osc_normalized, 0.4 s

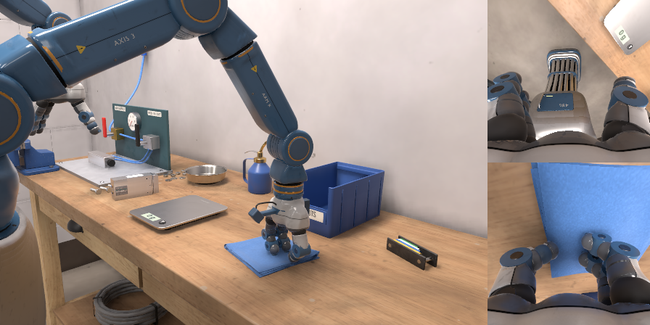R 287 -599 24, 1 0 -100, 86 51 1, 27, tips 0 -24 112, 15 25 115, -15 25 115. L 440 -81 256, 0 0 -100, 0 -100 0, 115, tips 0 72 116, 15 -71 117, -15 -71 117. Camera -481 -541 385, 97 4 -23, 4 -100 0

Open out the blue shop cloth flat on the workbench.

[-0.006, -0.006, 0.007, -0.001, 0.006, 0.000, 0.70, 0.000, 0.048, -0.008, 0.000, -0.040, -0.008, 0.000, -0.039, -0.008, 0.000, 0.000, 0.000, 0.000, 0.000, 0.000, -1.00, 0.000, 0.000, 0.000, 0.000, 0.000, 0.000, 0.000, 0.000, 0.000]
